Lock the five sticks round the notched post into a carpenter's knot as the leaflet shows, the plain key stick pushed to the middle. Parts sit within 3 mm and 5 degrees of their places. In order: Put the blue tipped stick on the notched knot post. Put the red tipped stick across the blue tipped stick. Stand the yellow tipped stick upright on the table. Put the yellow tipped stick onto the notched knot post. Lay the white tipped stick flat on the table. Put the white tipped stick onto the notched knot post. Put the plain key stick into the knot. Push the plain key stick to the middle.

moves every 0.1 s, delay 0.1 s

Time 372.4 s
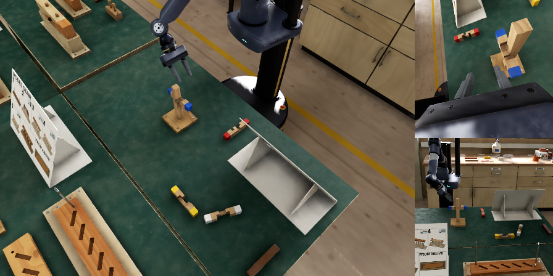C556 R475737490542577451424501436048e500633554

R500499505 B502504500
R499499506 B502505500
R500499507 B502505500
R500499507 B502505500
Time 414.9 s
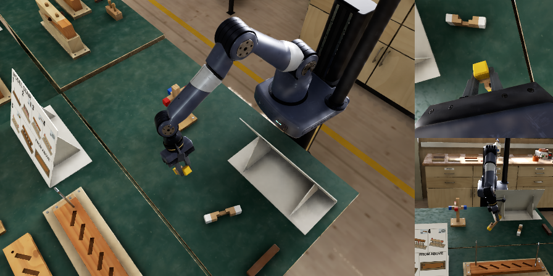C556 R478749383523593472423500436025e519637429

R498498514487500489500
R498498514487500489500
R498497514487500490500
R498497514487500490500
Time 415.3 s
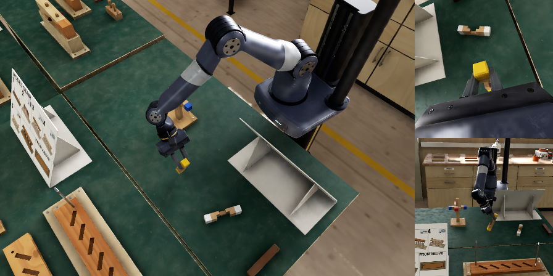C556 R477748388538581455424500436025e512641437

R498497514488500489500
R499499513488500490500
R499502512489500491500
R499504510491500492500
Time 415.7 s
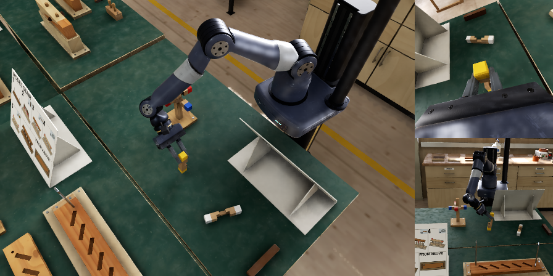C556 R476748394548565442423499436025e505648444

R499506508494500494500
R500507504497500497500
R501508501
hold
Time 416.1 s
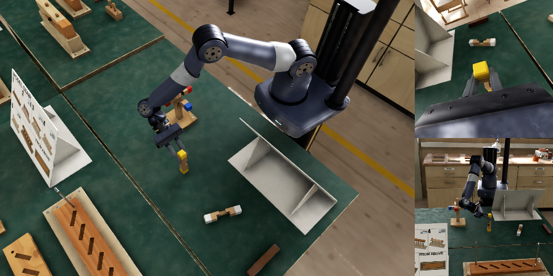C556 R475751396553557437423500436025e501656447

R501501501
hold
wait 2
R501500500
R501501500
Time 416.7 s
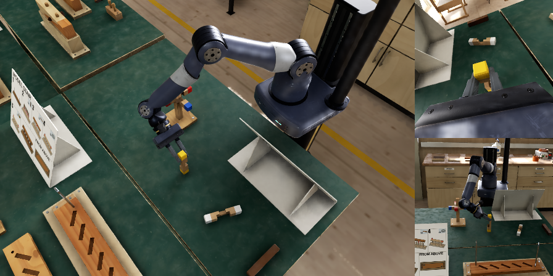C556 R475752396553557437423500436025e501657447

R500502500
R500502501
R501501501
hold
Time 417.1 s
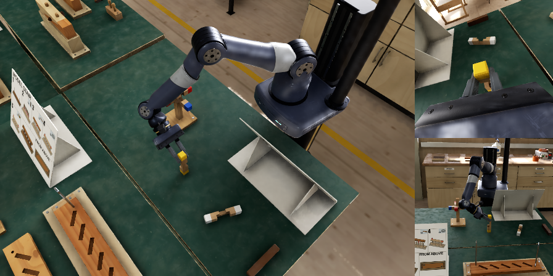C556 R475753396553557437423500436025e500657447

R501501500
hold
hold
R501500501
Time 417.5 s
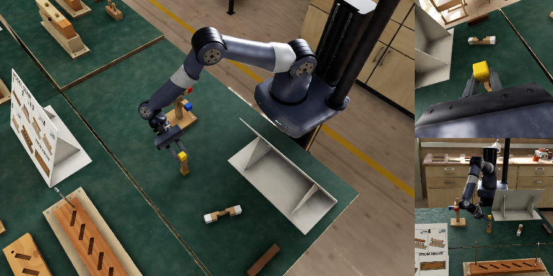C556 R475753396553557437423500436025e500658447

R501501501
hold
R501499500
hold
hold
R501499501
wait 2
R501499501500500500533
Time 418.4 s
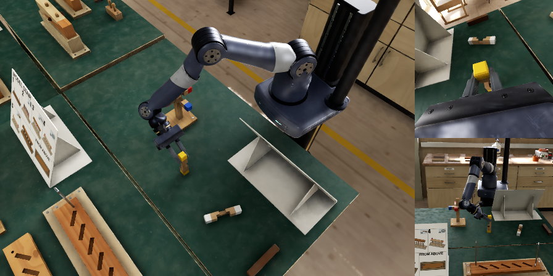C556 R475753396553557437423500436025e500658447

hold
hold
hold
hold
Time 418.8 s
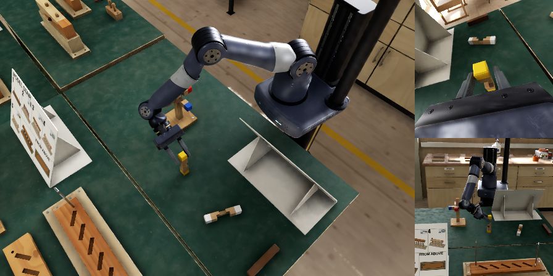C556 R476753396553557437423500436049e500658447

hold
R501500500500500501500
R500500501502500502500
R500499501504500504500
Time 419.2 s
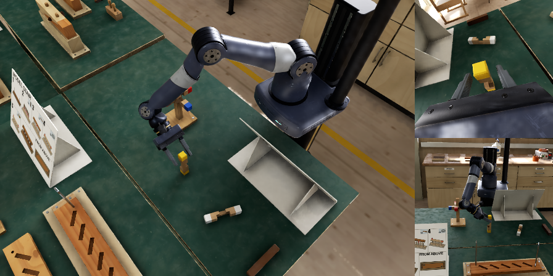C556 R475753396552557437423500436058e500658447

R501499501506500506500
R501499500509500508500
R501500501511500509500
R500500501512500511500
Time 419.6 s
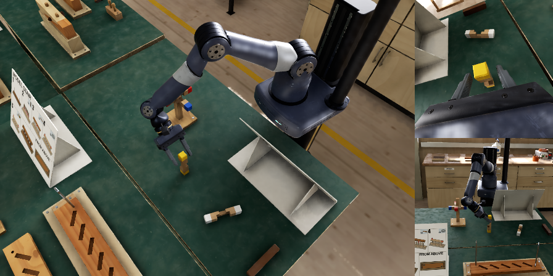C556 R475753396546569444423500436058e503652445

R500499501513500511500
R500499501513500511500
R500500501513500511500
R501500502513500511500
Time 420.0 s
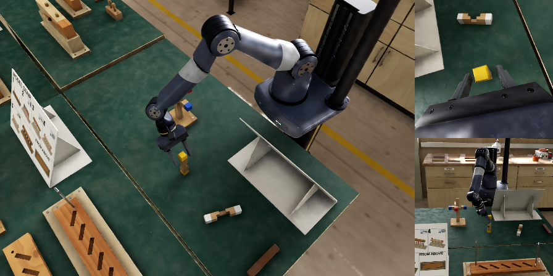C556 R475754397534585459423499436058e509643441

R501500501513500511500
R500499501513500511500
R500499501513500511500
R500500502513500511500
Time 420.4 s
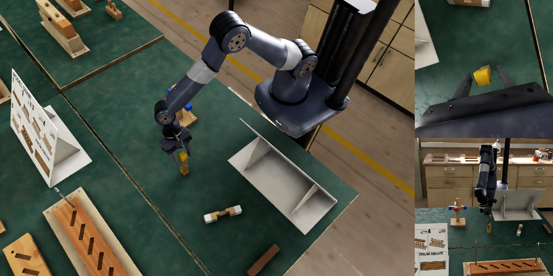C556 R475754397519595477423500436058e515637436

R500500502513500511500
R500500501513500511500
R501499501513500511500
R500499501513500511500
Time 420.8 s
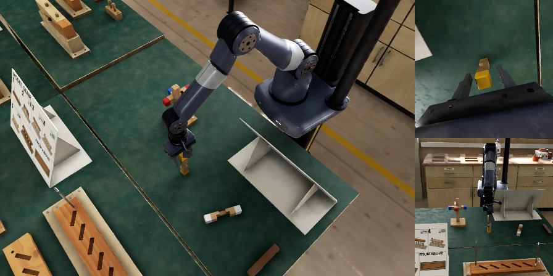C556 R475754397503600496423500436058e521634430

R500500501513500511500
R500501502513500511500
R501500502513500511500
R501499501513500511500
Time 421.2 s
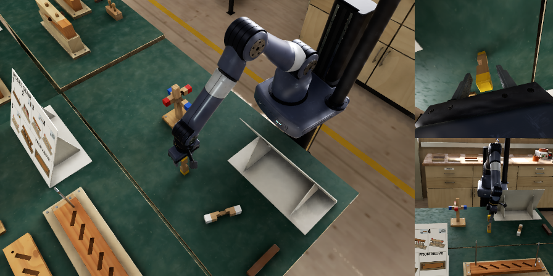C556 R475755398487598515423500436058e526633424

R500499501513500511500
R500500502513500511500
R500500502512500511500
R500500501512500511500
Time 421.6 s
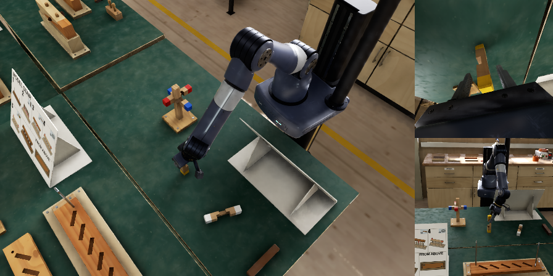C556 R475755398472590534423500436058e529636416

R500500501513500512500
R500500502513500511500
R500499501511500510500
R500499501510500509500
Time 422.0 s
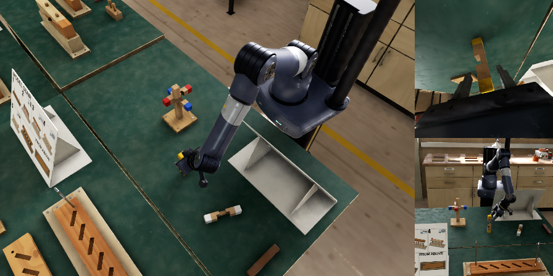C556 R474755398458576549423500436058e532642409

R501500502508500507500
R501499501505500504500
hold
R500499501
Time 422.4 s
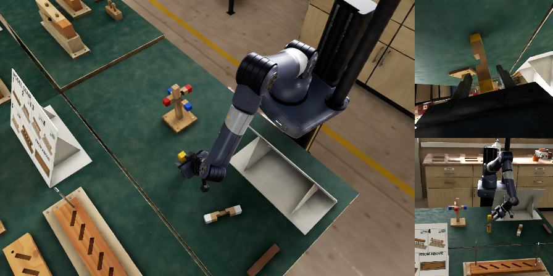C556 R474755398452567557423500436058e533647404

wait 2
R500499502500500500488
R499499503500500500460
R500499502500500500460
R500499501500500500460
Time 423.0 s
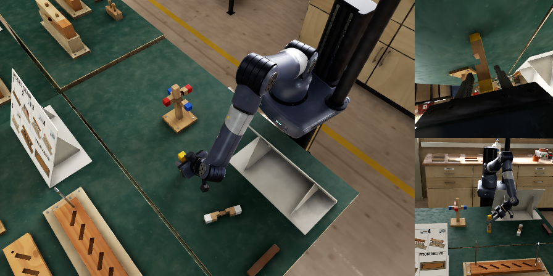C556 R474755398452567557423500436045e533647404

R500499501500500500464
hold
hold
hold
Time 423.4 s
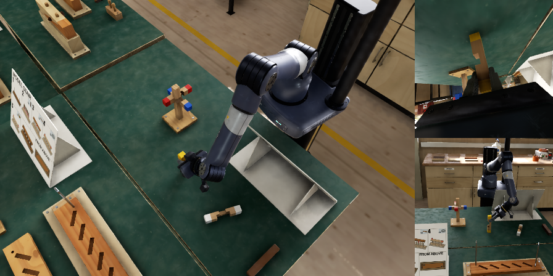C556 R474755398452567557423500436025e533647404

hold
R501493502501498499500
R501485504502496497500
R500479505504494495500
R500476507506492493500
R501475508507490491500
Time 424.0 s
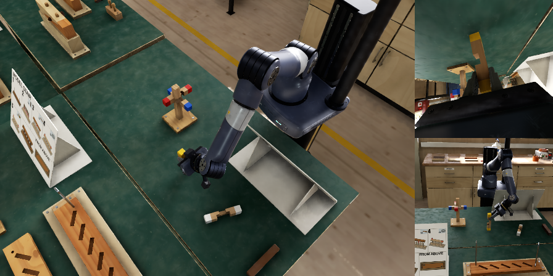C556 R474749399452567556427505431025e534643406

R501476510508489490500
R501480511508488489500
R502485512508487489500
R502487513509487489500
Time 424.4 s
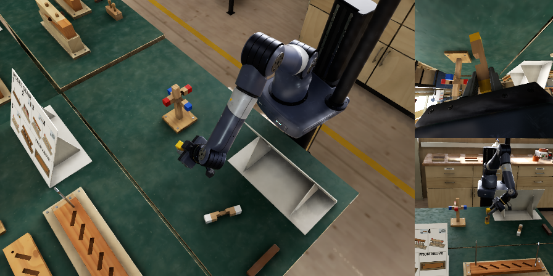C556 R474740403452568556442523422025e537635411

R502487512509487490500
R502487512509487489500
R502487512508487489500
R501487512508487489500
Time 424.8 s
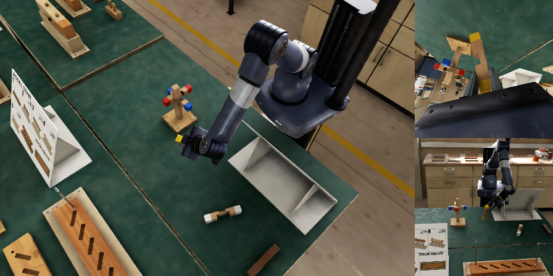C556 R475735408453568555464542417025e538629416

R501487513509487490500
R502487513509487490500
R502487512509487489500
R502487512509487489500
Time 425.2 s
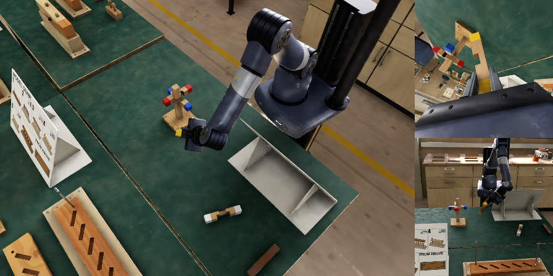C556 R476729413453569555489557419025e540624421

R502488512508488489500
R502488512508487489500
R503489513509487489500
R504491514509487490500
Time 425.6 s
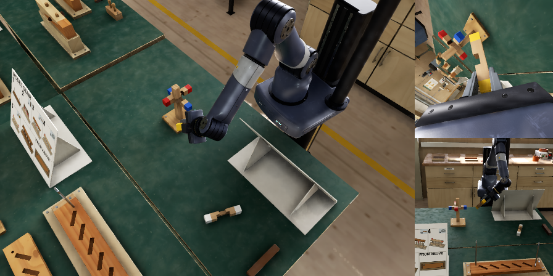C556 R476724418454570554515567427025e543619425

R505493514508487490500
R506494515508487490500
R506496516508487489500
R506497515508486489500
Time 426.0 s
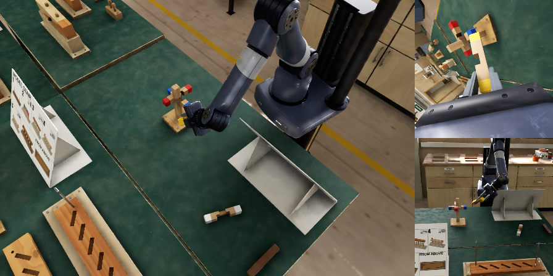C556 R478721423454570554539571441025e545615430

R507497515508486490500
R508497515509487490500
R507497515509487490500
R506497515508487490500
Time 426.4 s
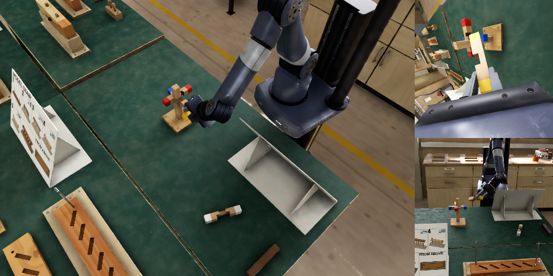C556 R481720430454571553561569461025e547612434

R507497516508487489500
R508496516508486489500
R507497515508486490500
R507497515508487490500
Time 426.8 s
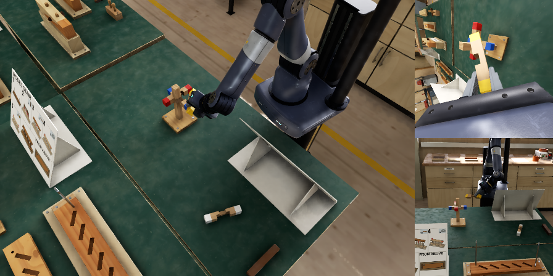C556 R484719436455572552578561483025e550609439

R507498515509487489500
R506497515508486490500
R506498516508486490500
R505500518509487490500
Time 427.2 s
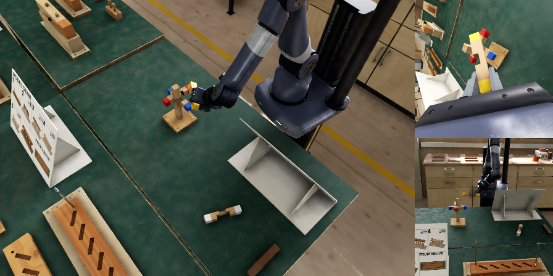C556 R487718442455573552587549507025e552607443

R503503519509487490500
R501507521508486490500
R499510523508486490500
R498512525508487490500
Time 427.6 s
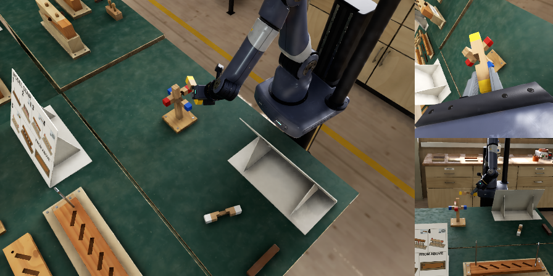C556 R488719450455573552589532531025e553606446

R497513525508487490500
R494515524507487490500
R491517523507487491500
R488517520506489493500
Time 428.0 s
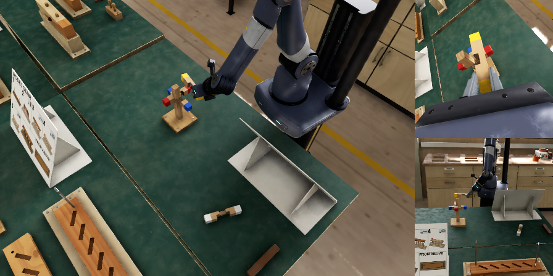C556 R486725461456574551584514552025e547608449

R487516516505492494500
R488513512503494496500
R490510508502496498500
R495505504
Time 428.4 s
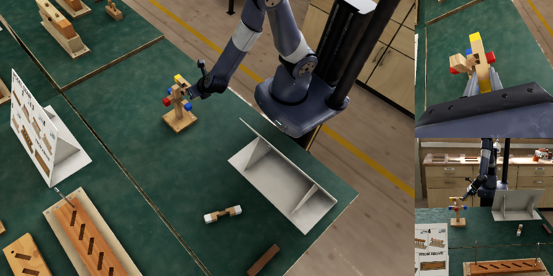C556 R481733468457574551577502563025e538612450

R499501501
R501499500500500500500
hold
hold
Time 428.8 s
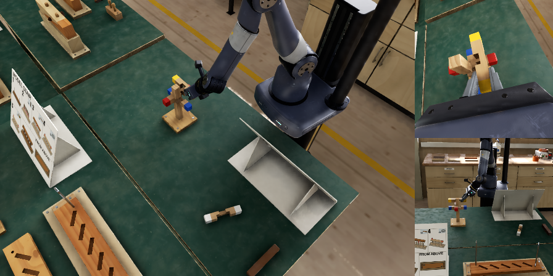C556 R480734469456574551576500565025e537613450

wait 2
R499500499
R498500498
R497501497
R496502496
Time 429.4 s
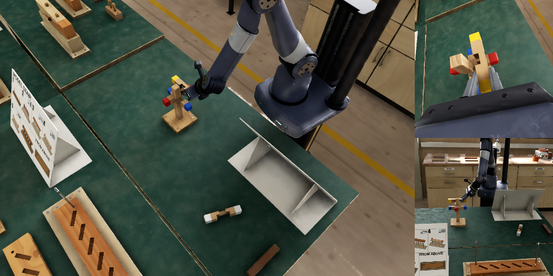C556 R479734468456574551576500565025e536613450

R495503495
R495502495
R497501496
R498501498
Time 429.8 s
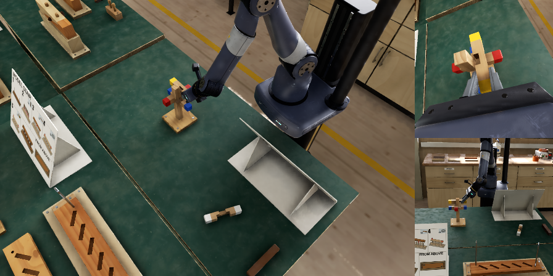C556 R477735466456574551576500565025e535614449

hold
R500500500500500499500
hold
hold
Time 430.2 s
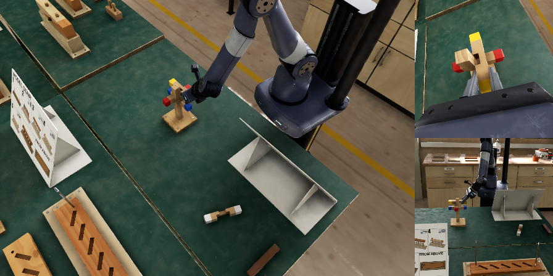C556 R476736466457575551576500565025e534615448

R500499501
hold
R499499500
hold
R499500500
R499500499
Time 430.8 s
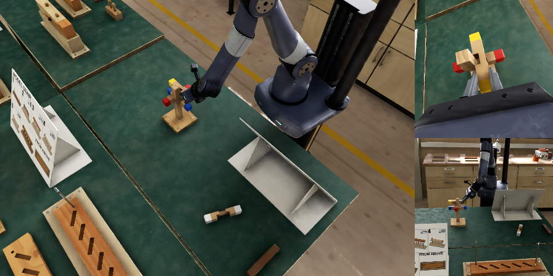C556 R476736466457575551576500565025e534615448

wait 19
R500499499
hold
hold
hold
hold
R499499499
hold
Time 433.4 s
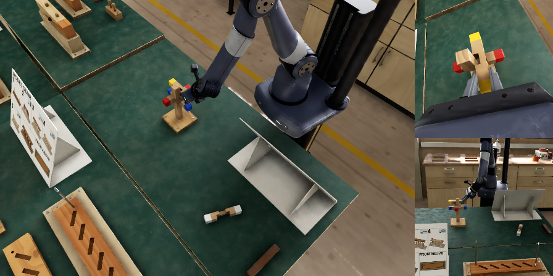C556 R476736465458575551577500564025e534615448

hold
hold
R500500500
hold
R499500499
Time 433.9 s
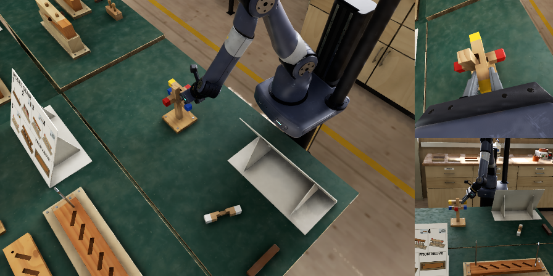C556 R475736465457575551576500565025e534615448

hold
hold
R499499500
R499499499
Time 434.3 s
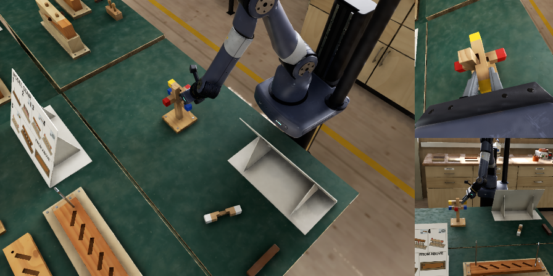C556 R475736465457575551576500565025e534615448

hold
R500499500
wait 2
R500500500
R499501499
R498501499
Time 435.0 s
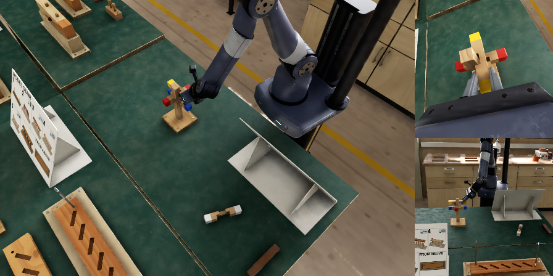C556 R475736464457575551576500565025e534615448

R499501499
R499501499
R499501499
hold
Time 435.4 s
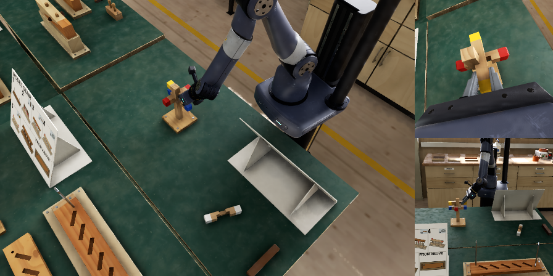C556 R474736463457575551576500565025e533616447

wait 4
R500500501
R500501502
R501501501
R501501501
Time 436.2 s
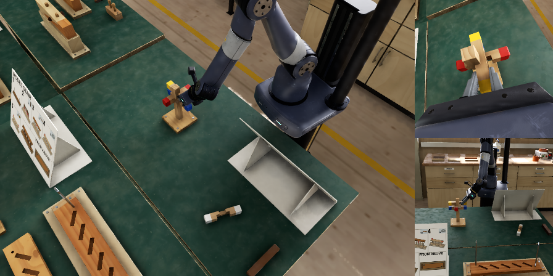C556 R474737463457575551576500565025e532617447

R500501501
hold
R500501501
hold
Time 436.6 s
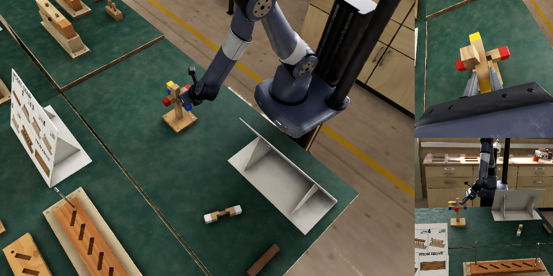C556 R474737463457575551576500565025e532617447

hold
hold
R500501501
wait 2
R500500501
